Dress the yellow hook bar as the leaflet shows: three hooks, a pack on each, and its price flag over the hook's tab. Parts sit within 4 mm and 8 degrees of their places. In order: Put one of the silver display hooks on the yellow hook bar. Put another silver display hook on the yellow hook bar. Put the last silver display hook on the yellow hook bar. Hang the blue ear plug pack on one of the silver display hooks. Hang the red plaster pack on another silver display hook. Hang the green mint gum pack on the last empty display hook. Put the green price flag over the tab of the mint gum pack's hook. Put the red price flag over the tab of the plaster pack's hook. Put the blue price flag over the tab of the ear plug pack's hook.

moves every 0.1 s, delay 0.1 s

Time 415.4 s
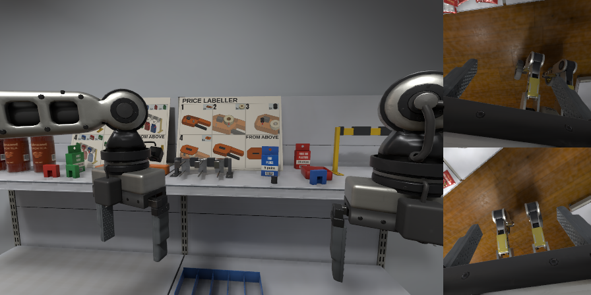C506 R553549302500600500591500459110e602526259 L464549323500600500591500459110e402503287 E525506

hold
R500499500 L500499500
R500495500e500495500 L500495500e500495500
R500490500e500490500 L500490500e500490500
R500486500e500486500 L500486500e500485500
R500483500e500482500 L500482500e500482500
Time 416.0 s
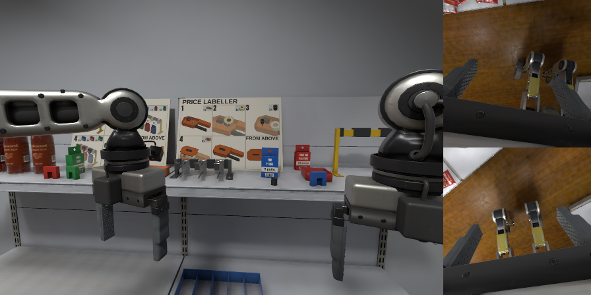C506 R553549302500600500591500459110e602526259 L464549323500600500591500459110e403503287 E525506

R500478500e500479500 L500478500e500479500
R500474500e499476500 L500474500e501477499
R500475500e499477500 L500475500e501478499
R500478500e499479500 L500478500e500479500
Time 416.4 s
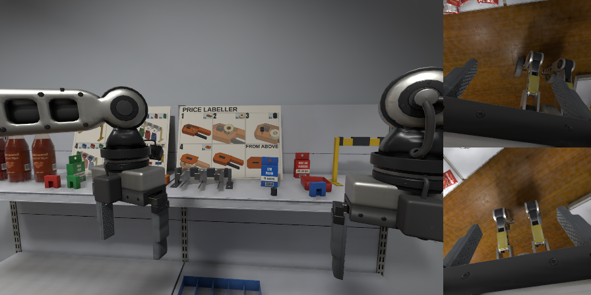C506 R554548302500600500591500459110e602526259 L464548323500600500591500459110e403502287 E525506

R500480500e500480500 L500480500e500479500
R500480500e500479500 L500480500e500479500
R500479500e500479500 L500479500e500479500
R500479500e500479500 L500480500e500480500
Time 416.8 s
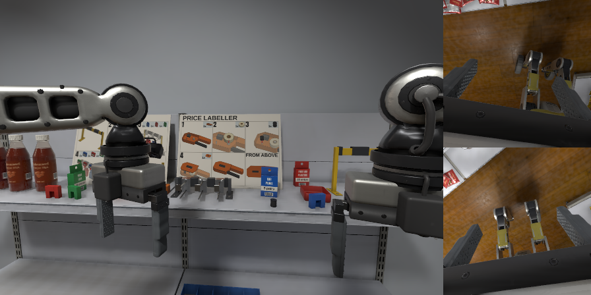C506 R553548302500600500591500459110e602525259 L464548323500600500591500459110e403502287 E525506

R500481500e500481500 L500481500e500481500
R500482500e500481500 L500482500e500481500
R500481500e500481500 L500481500e500481500
R500481500e500481500 L500481500e500481500
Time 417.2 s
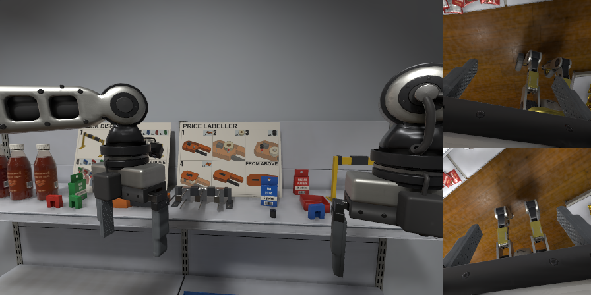C506 R553548302500600500591500459110e602525259 L464548323500600500591500459110e403502287 E525506

R500481500e500481500 L500481500e500481500
R500481500e500481500 L500482500e500481500
R500482500e500481500 L500482500e500481500
R500480500e500481500 L500480500e500481500
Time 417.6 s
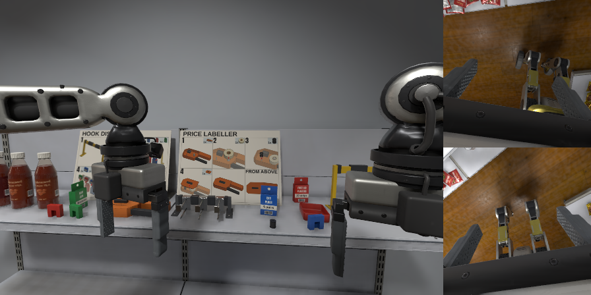C506 R553548302500600500591500459110e602525259 L464548323500600500591500459110e403502287 E525506

R500480500e500481500 L500480500e500481500
R500480500e500480500 L500481500e500481500
R500482500e500481500 L500482500e500481500
R500482500e501482500 L500482500e500481500
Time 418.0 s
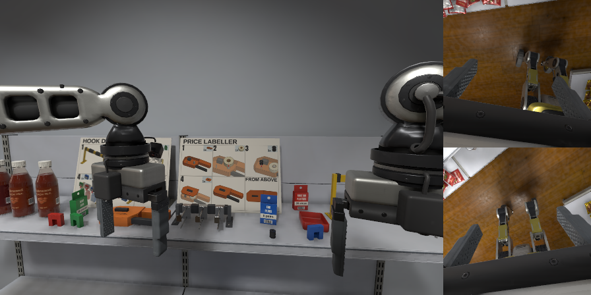C506 R553547302500600500591500459110e602525259 L464547323500600500591500459110e403502287 E525506

R500481500e500481500 L500481500e500481500
R500480500e500480500 L500480500e500481500
R500482500e500481500 L500481500e500481500
R500482500e500482500 L500482500e500481500
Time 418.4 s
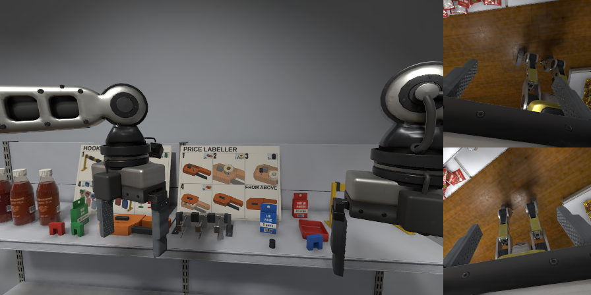C506 R553547302500600500591500459110e602525259 L464547323500600500591500459110e403502287 E525506

R500482500e500482500 L500482500e500481500
R500484500e501483500 L500484500e499482501
R500489500e502485500 L500488500e498484502
R500494500 L500494500e499491501
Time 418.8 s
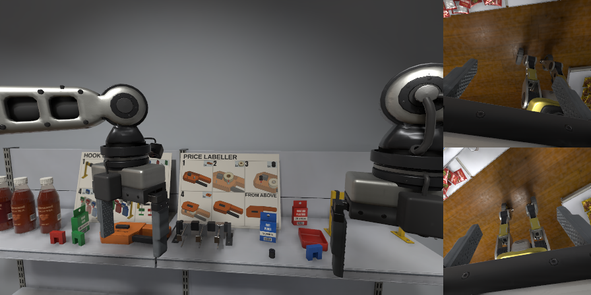C506 R553548302500600500591500459110e602526259 L464548323500600500591500459110e403502287 E525506

R500498500 L500498500
hold
hold
hold
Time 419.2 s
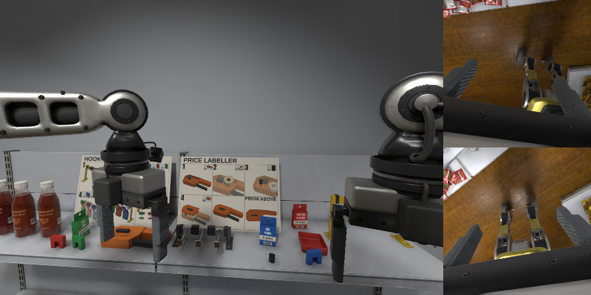C506 R553550302500600500591500459110e602526259 L464550323500600500591500459110e402503287 E525506

R500499500 E500501
E497514
E492541
E486572
E483590
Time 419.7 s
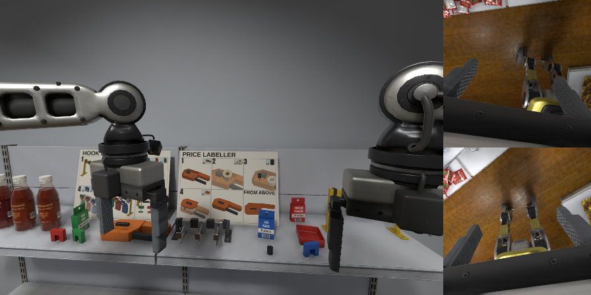C509 R553548302500600500591500460110e602525260 L463548323500600500592500460110e402501286 E524509

E484587
E489562
hold
hold
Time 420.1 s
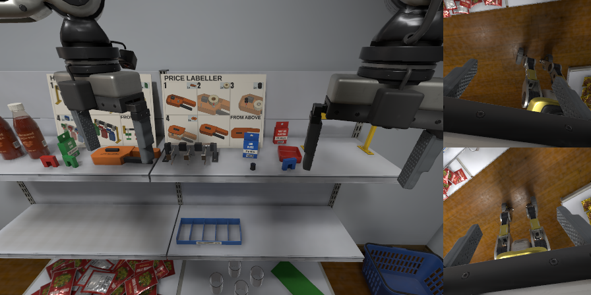C530 R548540306500600500594500466110e599517267 L457540321500600500594500466110e398493280 E520529

hold
hold
hold
hold
R511499496e510492489
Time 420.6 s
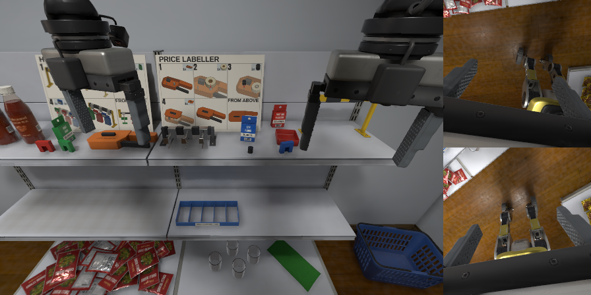C532 R547539307500600500594500466110e599516268 L457539320500600500594500467110e398492279 E520532

R524499491e521488477
R538498485e528485466
R546498482e531484457
R550498482e529485453
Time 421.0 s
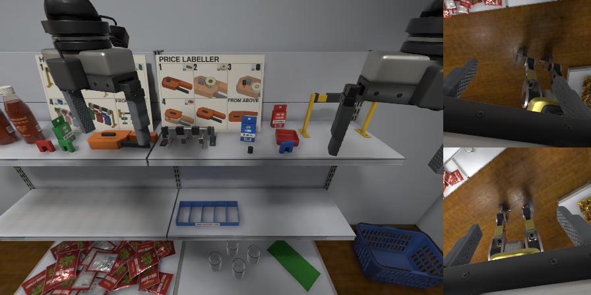C532 R559539302500600500594500466110e606512260 L457539320500600500594500467110e398492279 E520532

R551499482e524488453
R550499480e520491453
R549499478e517497458
R549497479e515502461
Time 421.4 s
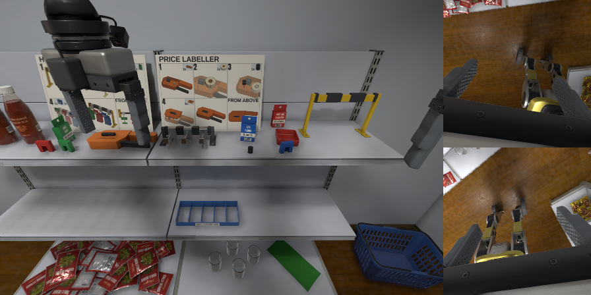C532 R580538294500600500594500466110e617506239 L457539320500600500594500467110e398492279 E520532

R549496480e512504464
R550497480e511509468
R551499480e510514472
R549499481e508514476
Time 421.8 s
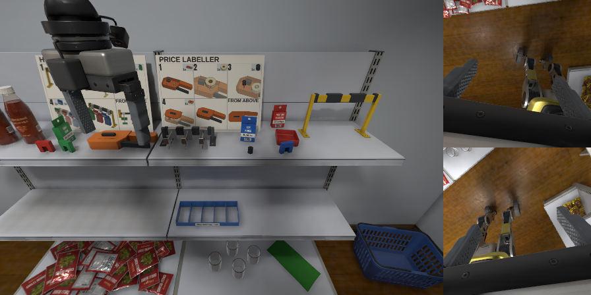C532 R602537285499600500594501467110e623509223 L457539320500600500594500467110e398492279 E520532

R544499483e505511481
R535499487e503507486
R526499490e501502489
R514499495
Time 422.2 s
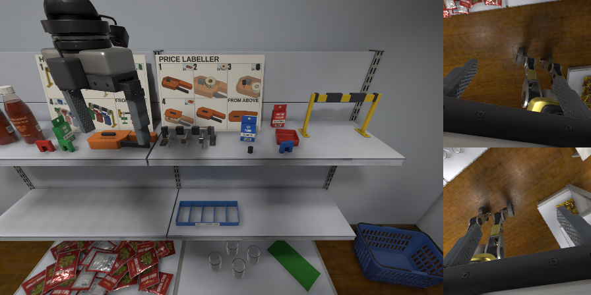C532 R619537279499600500594501467110e626514215 L457539320500600500594500467110e398492279 E520532

hold
R500500500
R500500500
hold
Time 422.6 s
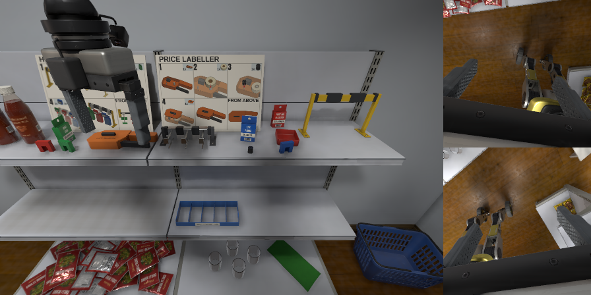C532 R621537278500600500594500466110e626514213 L457539320500600500594500467110e398492279 E520532

L499500500
L496499502500499500500
L493499503501497499500
L489499504501495499500e493503494
L486499505501494498500e492504491
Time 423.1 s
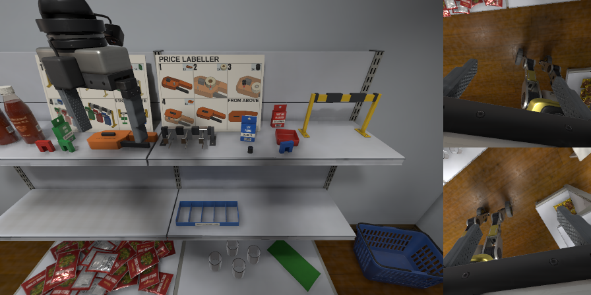C532 R621537278500600500594500466110e626514213 L454539321501600501595499469110e397493279 E520532

L482499506502492498500e490507490
L479500507502491498500e488510489
L477500507502490497500e487511489
L475502507501490496500e486514488
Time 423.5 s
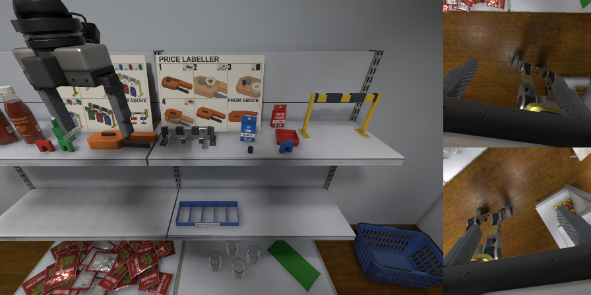C532 R621537278500600500594500466110e626514213 L446538324504600503598497481110e393496275 E520532

L474504506501489496500e485517488
L473507506501489496500e486519489
L474509506500489495500e486521490
L475512506499490495500e487524493
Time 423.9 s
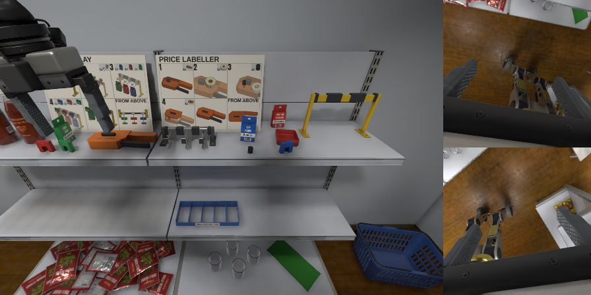C532 R621537278500600500594500466110e626514213 L435541327510599506599490497110e386504270 E520532

L478515506499490495500e488527496
L481518507498491495500
L485520507498492495500e492527500
L490521507497494495500e494528504
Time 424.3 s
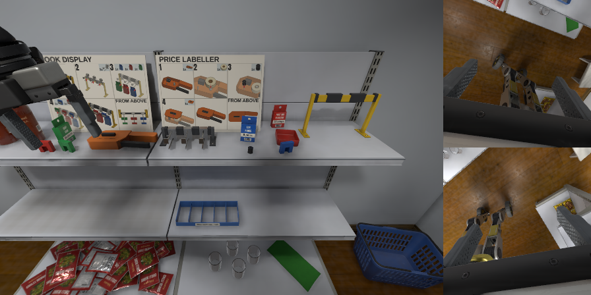C532 R621537278500600500594500466110e626514213 L426548329518598506598482511110e381515268 E520532

L495522508497495496500e497528509
L499522510497496497500e499526512
L503521511497498498500e501524515
L507520511497499499500e503520517
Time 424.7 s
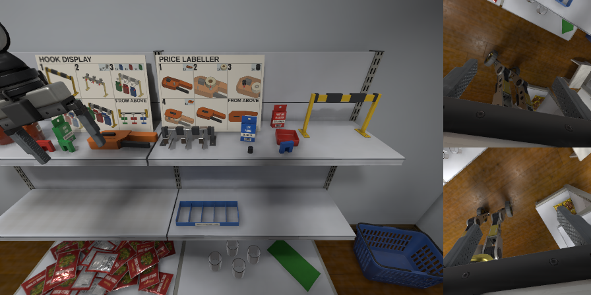C532 R621537278500600500594500466110e626514213 L424557333524597503595476519110e379527271 E520532

L510518511497500500500
L513515512498501501500
Re499500500 L514513513498502502500e509511522
L515510512499502503500e510506521
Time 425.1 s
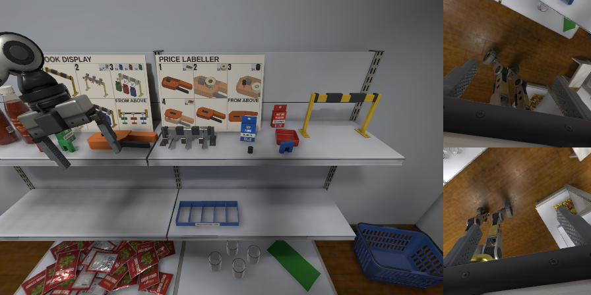C532 R621537278500600500594500466110e626514213 L429564338524597499595477519110e382535279 E520532

Re500500499 L515507514500503505500e512502522
L515505513500503506500e512500522
Re500500499 L512502511501502506500e511497518
L510501510501502506500e510495516
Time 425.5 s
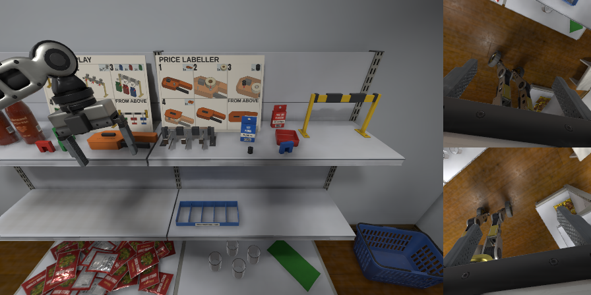C532 R621537278500600500594500466110e626514213 L435567344516599497598484515110e387537288 E520532

Re499499499 L509498510502502506500e510494514
L508498509502502506500e510491512
L506497508502501506500e509493511
L505496507502501505500e507493508
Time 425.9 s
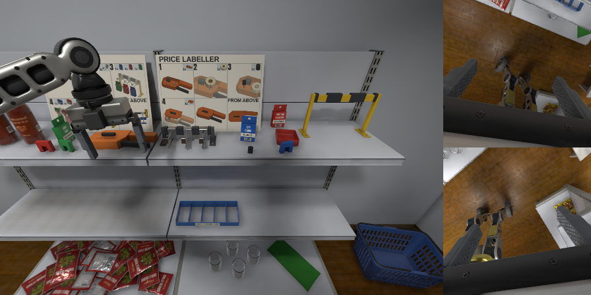C532 R621537278500600500594500466110e626513213 L439566348507600500599493513110e391534294 E520532

L503497506502501505500e507494508
L502497504501500504500e504495504
L501498503501500503500
L501498502
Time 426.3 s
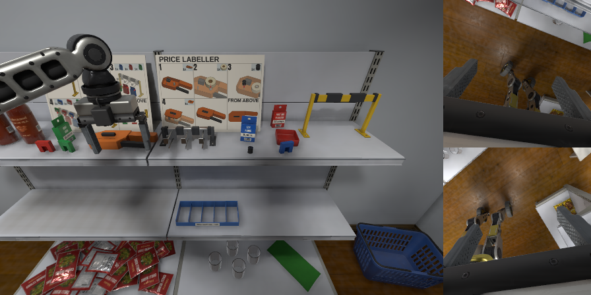C532 R621537278500600500594500466110e626513213 L440565350501600502599499512110e394531297 E520532

hold
hold
hold
B503500498
B513500493
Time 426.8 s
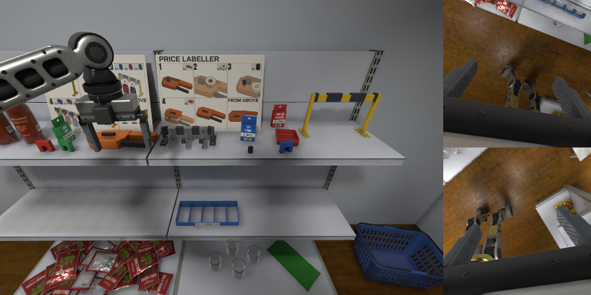C532 R621536278500600500594500466110e626513213 L440564350500600502599500512110e394530298 E520532

B527500486
B541499478
B552499473
B559498469
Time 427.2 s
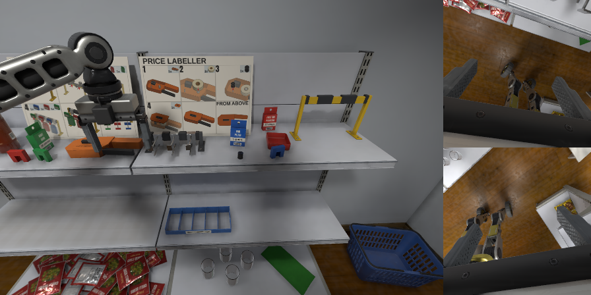C532 R621536278500600500594500466110e625513212 L440564350500600502599500512110e393530294 E520532

R501500500 L501500501 B560498468
B556498470
B549499474
B538499480
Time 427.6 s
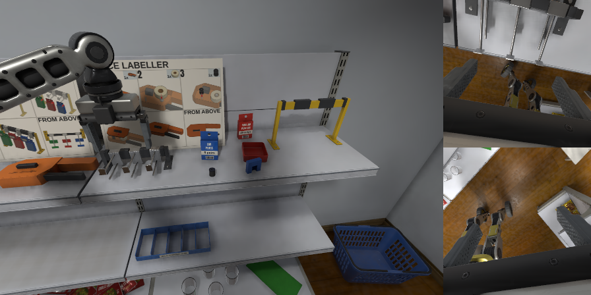C533 R621537277500600500594500466110e625513211 L440564350500600502599500512110e392530294 E520532

B524500487
R499499499 L498499498
R498499498 L498499497
hold
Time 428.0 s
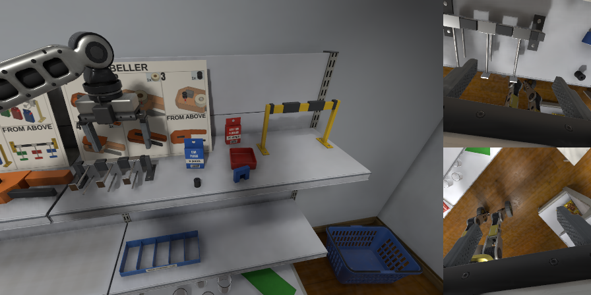C533 R621536278500600500594500466110e626513213 L440564350500600502599500512110e394530298 E520532

hold
hold
hold
hold
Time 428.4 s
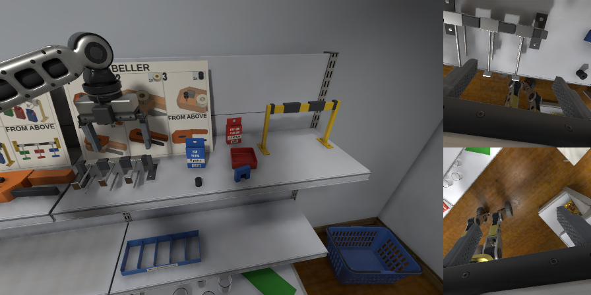C532 R621537278500600500594500466110e626513213 L440564350500600502599500512110e394530297 E520532

L500509503500498500460
L500519506500496500460
L499522506501496500460
L499519504501497500480
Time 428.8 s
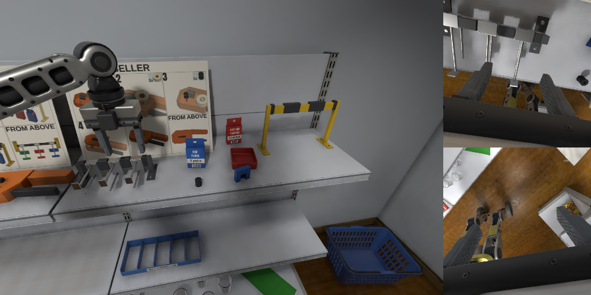C532 R621536278500600500594500466110e626513213 L440569352500600502599500515059e394531298 E520532

L500511502
L501504501500499500500
L500500500
hold
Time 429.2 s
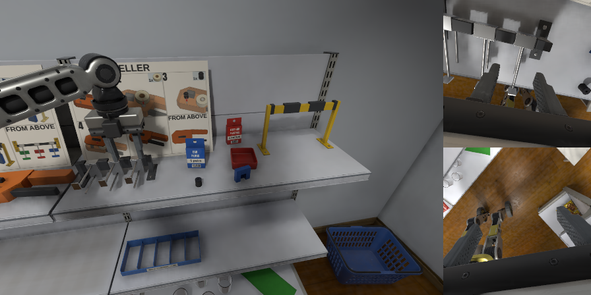C532 R621536278500600500594500466110e626513213 L440573353499600503598500518050e394533298 E520532

hold
hold
L502512498500500500476
L504525496
L503532496
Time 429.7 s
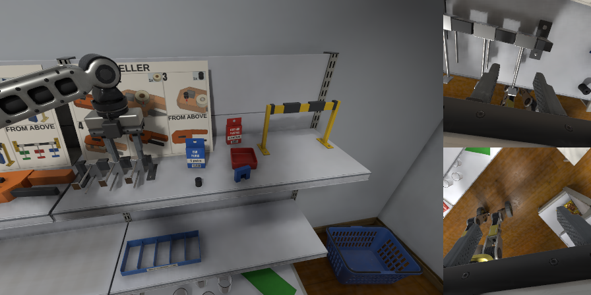C532 R621536278500600500594500466110e626513213 L440575352499600503598500518042e394533297 E520532

L500532498
L500529499
L500523501
L501515501
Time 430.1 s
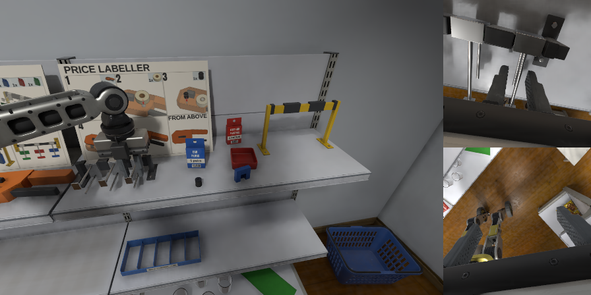C532 R621536278500600500594500466110e626513213 L441588351499600503598500518026e393536296 E520532

L501507501
hold
hold
L500500500500500500474
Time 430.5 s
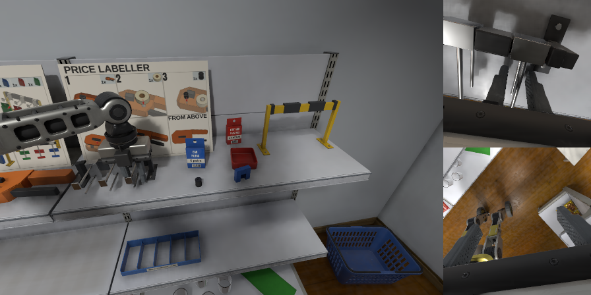C532 R621536278500600500594500466110e626513213 L441592352499600503598500518026e393537297 E520532

hold
hold
hold
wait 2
L500491501
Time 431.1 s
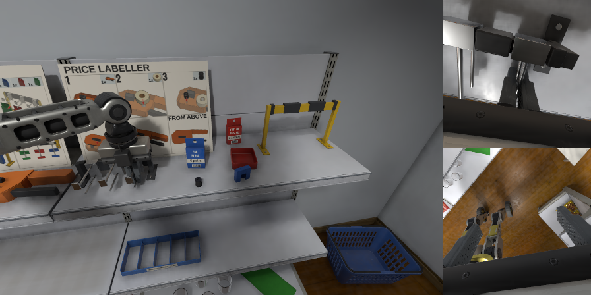C532 R621536278500600500594500466110e626513213 L441592352499600503598500518004e393537297 E520532

L501481501
L501474499
L501472497
L504467493500498500500
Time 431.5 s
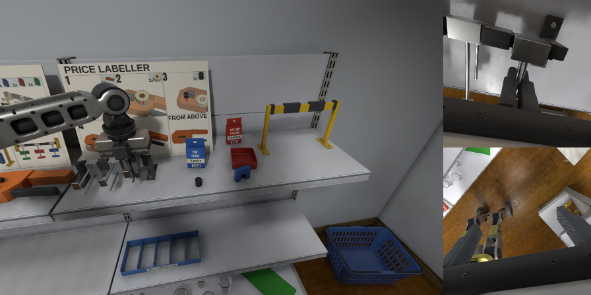C532 R621536278500600500594500466110e626513213 L441586351499600503598500518004e393536297 E520532

L508462492500495500500e503487502
L515460496500491500500e509485509
L520460501499486500500e516486516
L523459504499484500500e521487520
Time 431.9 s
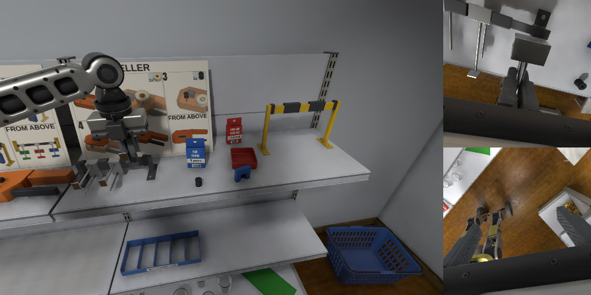C532 R621536278500600500594500466110e626513213 L445570349499600503597500525004e395531298 E520532

L523459505500484500500e522486519
L523460505500485500500e524479517
L522462505500486500500e523471512
L518470504500488500500e518472506
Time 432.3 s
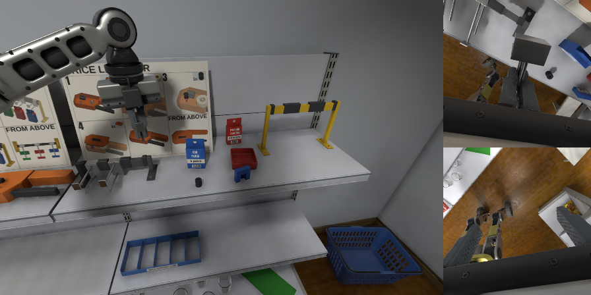C532 R621537278500600500594500466110e626513213 L455553351499600502588500547004e404524306 E520532

L513480502500492500500e512481503
L506490501500496500500e506490501
hold
L500500500
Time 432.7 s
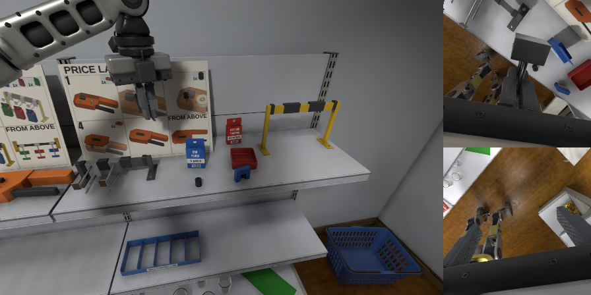C532 R621536278500600500594500466110e626513213 L460544352498600502582500558004e410516308 E520532

hold
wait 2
B499500498
B499500490
B500500479
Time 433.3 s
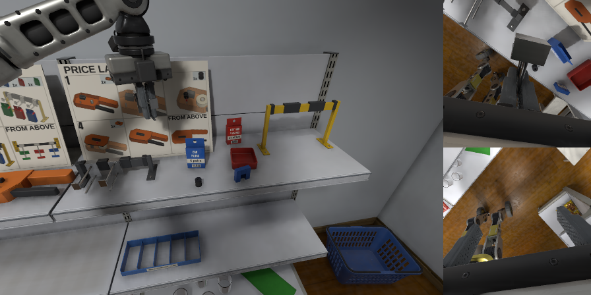C532 R621536278500600500594500466110e626513213 L460544352499600502582500558004e410515308 E520532

R501500499 B501500467
L502500501 B500500457
B500500448
B500500440
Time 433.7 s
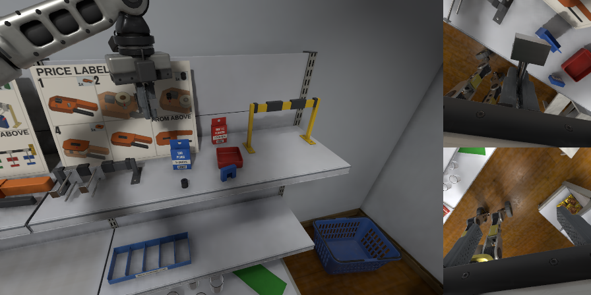C532 R621536277500600500594500466110e626513212 L460544352499600501582500558004e410515308 E520532

R500500499 B500500433
L501500500 B500500427
R501500499 B500500423
B500500421
